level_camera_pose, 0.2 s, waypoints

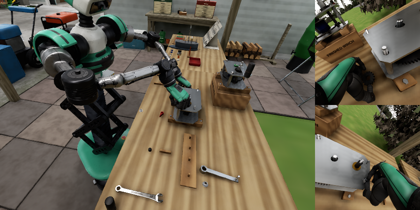R 130 487 595, 0 100 0, 88 0 -47, 1, tips 17 35 106, 19 58 107, 6 44 70, -10 42 63, -22 40 57. L 196 588 837, -4 98 -20, -98 0 19, 30, tips 16 -15 108, 16 -79 108, 6 -43 75, -10 -40 66, -21 -39 60. Base. Camera 1447, 3 62 78, 100 -5 0
R533622399500600500588500453001t500500500i500500500m500500500r500500500l500500500 L549647459496598480402500519030t500500500i500500500m500500500r500500500l500500500 B500500500

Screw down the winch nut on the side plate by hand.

R533622399500600500588500453007t503496500i499506501 L549647459496598480402500519031l501500500
